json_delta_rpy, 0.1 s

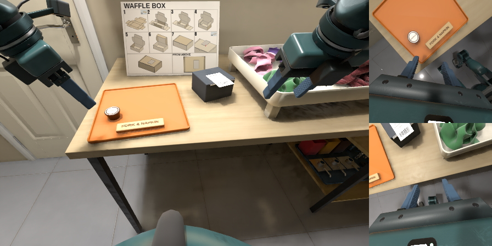R 395 -236 165, 41 0 -91, 0 -100 0, 58. L 429 195 152, 23 -25 -94, -74 -67 -1, 58. Base. Head -4 42. Camera 113 -6 344, 74 -5 -67, -7 -100 0

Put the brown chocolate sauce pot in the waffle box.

{"right": {"position": {"x": 0.0, "y": 1.0, "z": 0.3}, "rotation": {"roll": 0.0, "pitch": 0.2, "yaw": -0.3}}, "left": {"position": {"x": 7.8, "y": 0.2, "z": -4.7}, "rotation": {"roll": -0.4, "pitch": -0.3, "yaw": 3.5}}}
